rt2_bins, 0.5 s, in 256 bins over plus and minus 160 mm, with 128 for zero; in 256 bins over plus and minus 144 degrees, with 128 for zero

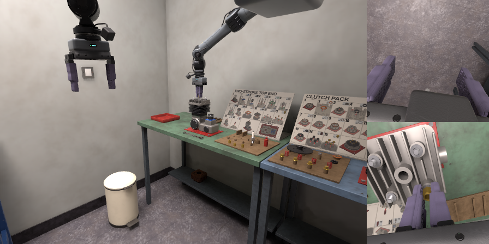R 611 -350 232, 0 -1 -100, 100 -8 0, 12. L 325 458 361, 0 0 -100, 0 -100 0, 94. Base. Camera -265 686 403, 68 -68 -25, -71 -70 -1

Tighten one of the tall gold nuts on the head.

0 128 128 128 128 128 73 254 128 128 128 128 128 128 0 128 128 128
